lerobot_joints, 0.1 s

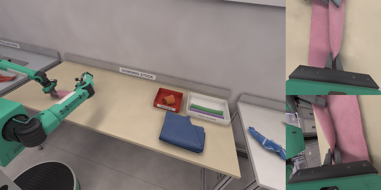R joints 89 8 -113 45 -33 109 -51, 610 -51 26, -79 20 -58, 61 6 -79, 9. L joints 109 36 -121 111 -89 49 -13, 572 108 27, 19 -25 -95, -98 -9 -17, 8. Torso joints 530. Base. Camera -225 -852 901, 76 18 -62, 28 -96 7
{"right_j1.pos": 89.0, "right_j2.pos": 7.6, "right_j3.pos": -113.3, "right_j4.pos": 45.3, "right_j5.pos": -32.9, "right_j6.pos": 109.0, "right_j7.pos": -51.4, "right_grip.pos": 8, "left_j1.pos": 109.4, "left_j2.pos": 36.1, "left_j3.pos": -121.1, "left_j4.pos": 111.3, "left_j5.pos": -88.9, "left_j6.pos": 49.0, "left_j7.pos": -13.0, "left_grip.pos": 7, "t1.pos": 529.8, "forward.pos": 0.0, "left.pos": 0.0, "turn_left.pos": 0.0}

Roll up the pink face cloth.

{"right_j1.pos": 89.0, "right_j2.pos": 7.5, "right_j3.pos": -113.3, "right_j4.pos": 45.2, "right_j5.pos": -32.8, "right_j6.pos": 109.1, "right_j7.pos": -51.4, "right_grip.pos": 6, "left_j1.pos": 109.4, "left_j2.pos": 36.2, "left_j3.pos": -121.0, "left_j4.pos": 111.1, "left_j5.pos": -89.3, "left_j6.pos": 48.8, "left_j7.pos": -13.0, "left_grip.pos": 6, "t1.pos": 529.8, "forward.pos": 0.0, "left.pos": 0.0, "turn_left.pos": 0.0}
